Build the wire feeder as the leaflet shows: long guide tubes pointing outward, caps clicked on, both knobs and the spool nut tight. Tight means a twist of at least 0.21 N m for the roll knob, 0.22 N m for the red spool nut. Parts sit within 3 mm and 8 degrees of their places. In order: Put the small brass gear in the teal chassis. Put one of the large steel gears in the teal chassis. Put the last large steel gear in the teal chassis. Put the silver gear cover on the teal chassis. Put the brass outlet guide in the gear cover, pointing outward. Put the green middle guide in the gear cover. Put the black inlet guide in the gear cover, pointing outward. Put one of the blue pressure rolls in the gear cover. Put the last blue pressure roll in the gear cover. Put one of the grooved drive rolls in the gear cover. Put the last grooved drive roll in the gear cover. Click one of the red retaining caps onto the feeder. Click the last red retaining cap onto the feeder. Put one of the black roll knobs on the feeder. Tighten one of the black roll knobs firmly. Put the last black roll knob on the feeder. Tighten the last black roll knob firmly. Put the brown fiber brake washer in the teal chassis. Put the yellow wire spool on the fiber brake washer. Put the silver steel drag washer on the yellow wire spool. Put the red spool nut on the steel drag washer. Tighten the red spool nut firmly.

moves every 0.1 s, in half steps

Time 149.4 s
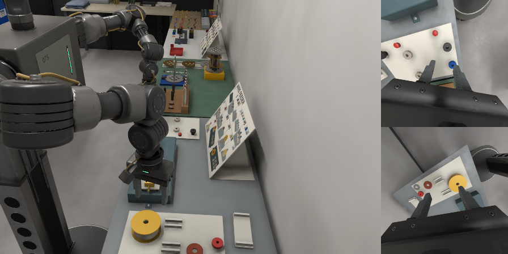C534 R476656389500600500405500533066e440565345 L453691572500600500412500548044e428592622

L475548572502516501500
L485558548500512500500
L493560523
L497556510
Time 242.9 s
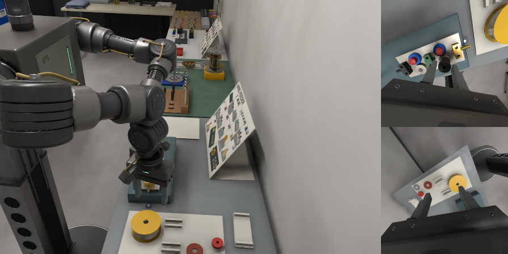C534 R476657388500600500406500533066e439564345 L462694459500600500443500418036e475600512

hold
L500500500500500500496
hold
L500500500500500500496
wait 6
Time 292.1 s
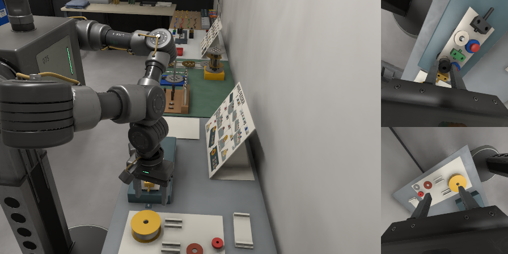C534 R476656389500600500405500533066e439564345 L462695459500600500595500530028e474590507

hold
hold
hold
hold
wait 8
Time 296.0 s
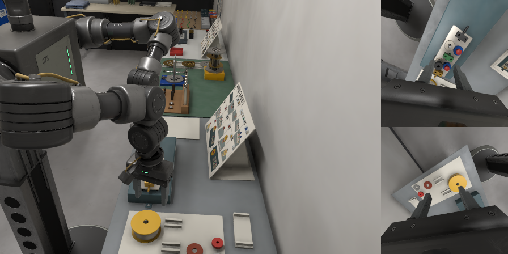C534 R475657388500600500406500533066e439564345 L463680469500600500595500531046e476577519

L508498574500462500500
L509500572499464502500e507496571
L509502572500464500500
L509500572500464500500
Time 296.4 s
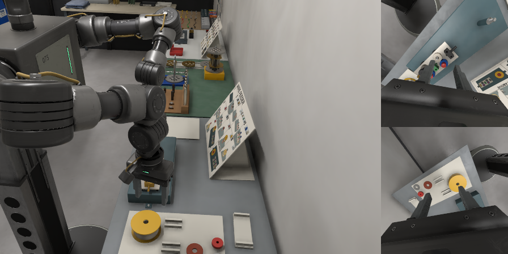C534 R476656389500600500405500533066e439564345 L465680485500600499583500556046e478577535

L508500574502464501500
L509500572502464501500
L508500574500462500500
L509498572500462500500
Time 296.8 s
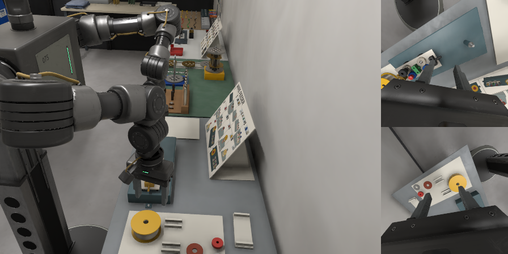C534 R476657388500600500405500533066e439564345 L467680501500600500565500576046e477577551

L509500572500464500500
L507502571500464500500e482496570
L503502572500462500500
L498504568500464500500
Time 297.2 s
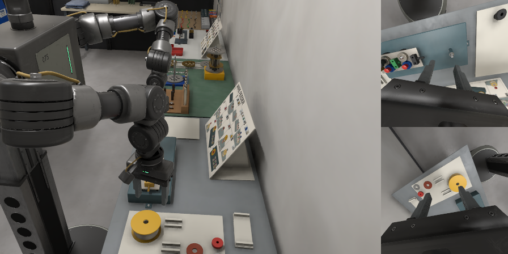C534 R476656389500600500405500533066e440564345 L469680514500600500544500590046e474577567

L492510567502464501500
L486514565502464501500
L480516563500464500500
L476518564500464500500e465528571
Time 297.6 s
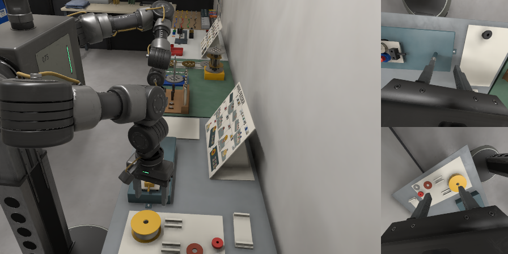C534 R476657388500600500406500533066e440564345 L466683530500600500515500599046e468580581

L475518561500464500500
L472520563500464500500
L470520562500462500500e455528564
L470520562500462500500e449538568
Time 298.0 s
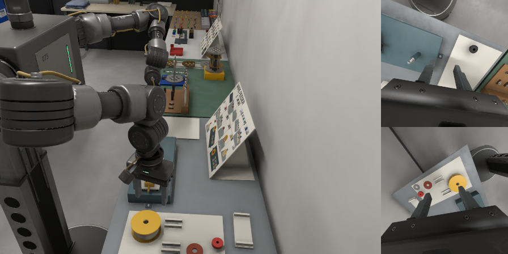C534 R476657389500600500405500533066e440564345 L460687543500600500488500599046e459586596

L471520560500462500500
L471520560502464501500
L471522560502464501500
L471530560500464500500
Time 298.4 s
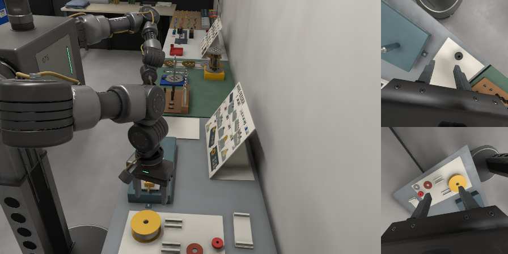C534 R475656389500600500406500533066e439564345 L454691556500600500461500592046e448591608

L474540557500466500500
L478550543500474500500e450542533
L485556527500484500500
L494552513500492500500
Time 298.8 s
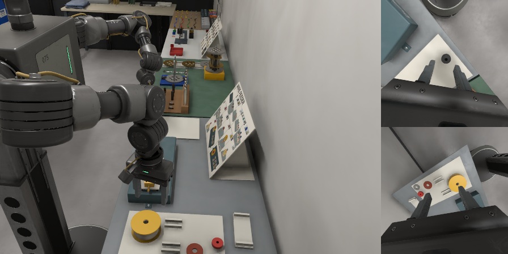C534 R475656389500600500406500533066e439564345 L450702566500600500444500583046e437599616

L499544504
L500534500
L498528499
L497522501
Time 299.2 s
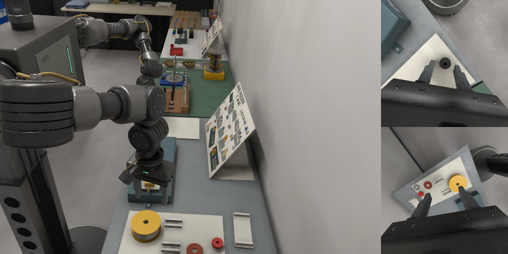C534 R476657388500600500406500533066e440564345 L450709566499600500443500582046e438604615

L499518502
L500514500
L501510498
hold
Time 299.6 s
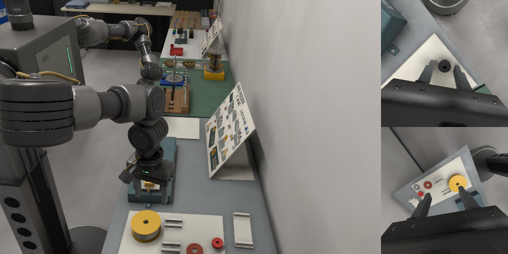C534 R476656389500600500405500533066e440564345 L449713566500600500443500582046e438605614

hold
hold
L499500502
hold
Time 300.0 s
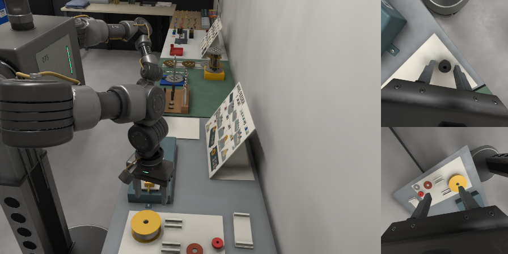C534 R475656389500600500405500533066e440564345 L449713566500600500443500582046e438606614

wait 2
L498500499500500500496
hold
L500500500
L500500500500500500496
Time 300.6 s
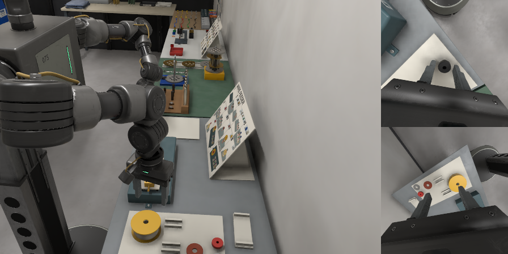C534 R475656389500600500405500533066e440564345 L449713566500600500443500582042e438606614

hold
L500500500500500500496
hold
L500500500500500500496
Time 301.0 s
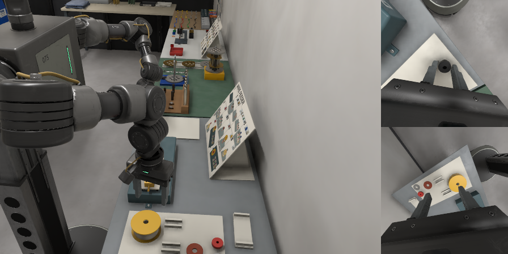C534 R476657389500600500406500533066e440564345 L449713566500600500443500582034e438606614

hold
L500500500500500500496
hold
hold
hold
L500500500500500500496
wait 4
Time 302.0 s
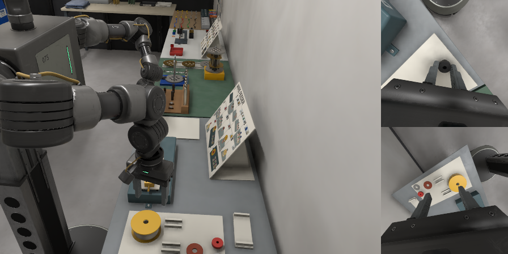C534 R475657389500600500406500533066e440564345 L449713566500600500443500582029e438606614

L500488500
L498476499
L498464499
L501454498
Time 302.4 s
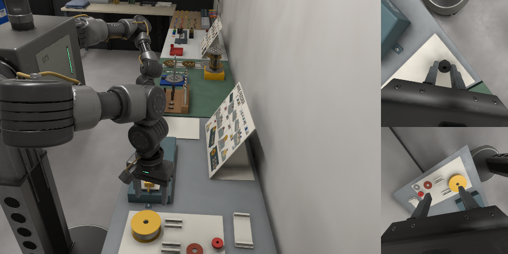C534 R476657389500600500406500533066e440564345 L449708566500600500443500582029e437603615

L501440496500496500500
L505428489500492500500
L515428473502482501500
L522436457502470501500
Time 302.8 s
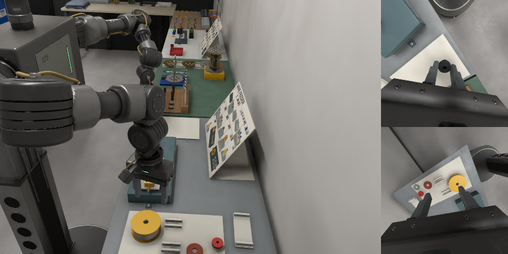C534 R475656389500600500406500533066e440564345 L451693563500600500435500576029e437596616

L527454446501464503500e561470458
L529470442499464502500
L528478444500464500500
L525480447500464500500
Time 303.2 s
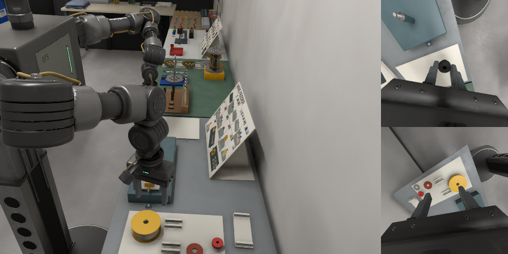C534 R476657388500600500406500533066e440564345 L457686551500600500417500556029e450592606

L525480445500464500500
L526480443500462500500
Re499500502 L526480443500464500500e544480447
L526480443500464500500
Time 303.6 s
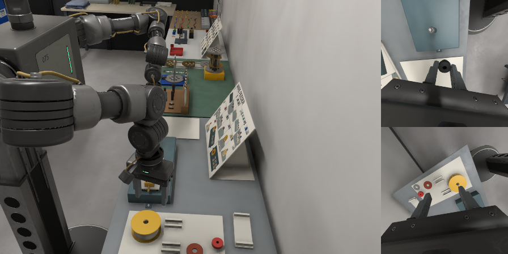C534 R476657389500600500405500533066e440564345 L463682539500600500405500532029e460589595

L525480445500464500500
L522482444500464500500
L518484443498464499500
L513488443500464500500e531486442
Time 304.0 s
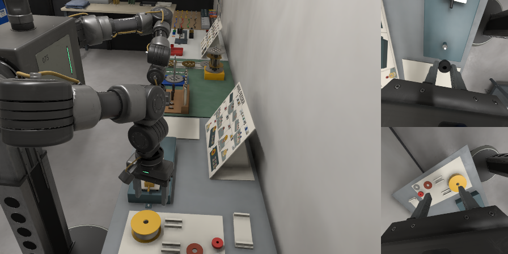C534 R476656389500600500405500533066e439564345 L467679527500600500400500505029e467586583

L508490440500462500500e531474434
L504494439500462500500e529474434
L498496439500464500500
L495496436500464500500
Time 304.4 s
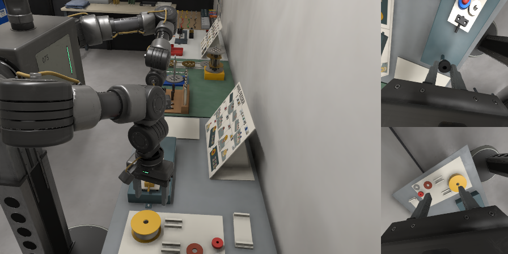C534 R476657388500600500406500533066e440564345 L468677513500600500403500477029e473582569

L490500438498464499500
L490500438498464499500
L491500436500464500500
L491500436500464500500e513498431
